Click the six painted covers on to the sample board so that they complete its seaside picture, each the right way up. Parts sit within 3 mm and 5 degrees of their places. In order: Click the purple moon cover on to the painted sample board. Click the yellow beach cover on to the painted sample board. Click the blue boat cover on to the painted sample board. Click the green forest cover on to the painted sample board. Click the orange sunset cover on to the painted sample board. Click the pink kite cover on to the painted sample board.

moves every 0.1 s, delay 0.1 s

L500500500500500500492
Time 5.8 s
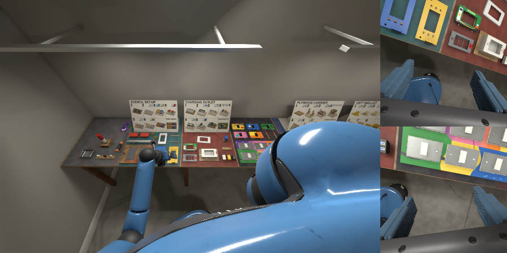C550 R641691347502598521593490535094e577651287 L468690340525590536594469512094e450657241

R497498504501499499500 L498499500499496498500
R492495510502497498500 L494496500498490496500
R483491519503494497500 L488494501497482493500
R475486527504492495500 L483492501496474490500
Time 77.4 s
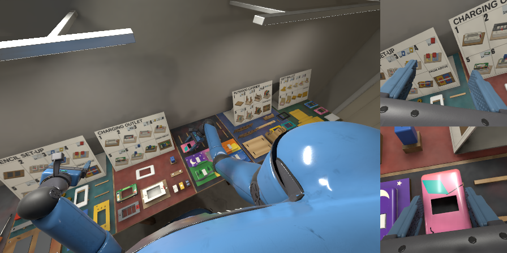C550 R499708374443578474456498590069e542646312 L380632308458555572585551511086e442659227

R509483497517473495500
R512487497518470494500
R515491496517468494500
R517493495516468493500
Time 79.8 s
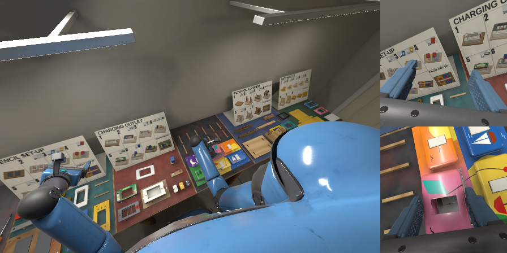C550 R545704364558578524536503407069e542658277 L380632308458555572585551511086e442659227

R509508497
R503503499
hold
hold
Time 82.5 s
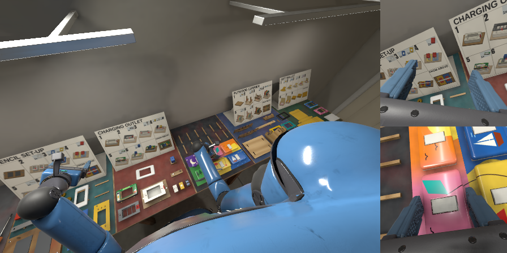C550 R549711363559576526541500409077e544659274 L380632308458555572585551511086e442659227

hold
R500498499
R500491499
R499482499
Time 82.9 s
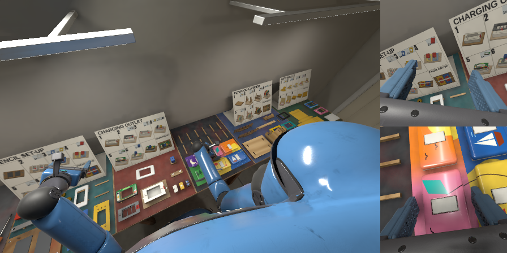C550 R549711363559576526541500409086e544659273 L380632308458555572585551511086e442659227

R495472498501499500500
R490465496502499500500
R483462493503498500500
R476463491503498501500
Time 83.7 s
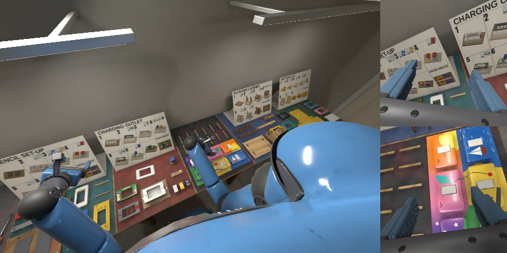C550 R536685357557575534545506411086e543659271 L380632308458555572585551511086e443659227

R494494498
hold
hold
hold
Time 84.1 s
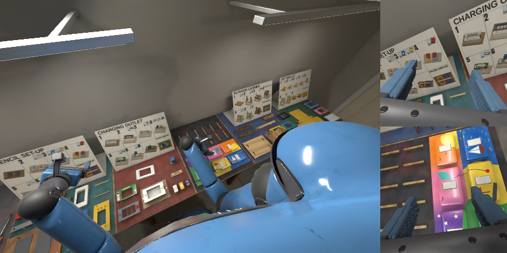C550 R532682356557575534545506411086e542659272 L380632308458555572585551511086e442659227

hold
hold
hold
hold
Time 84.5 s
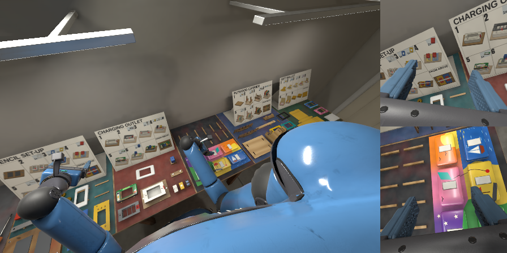C550 R532682356557575534545506411086e542659272 L380632308458555572585551511086e442659227

hold
hold
hold
hold
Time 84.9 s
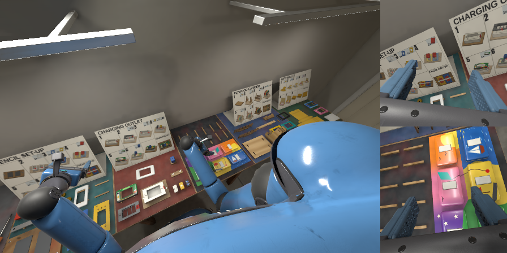C550 R532682356557575534545506411086e542659272 L380632308458555572585551511086e442659227

done
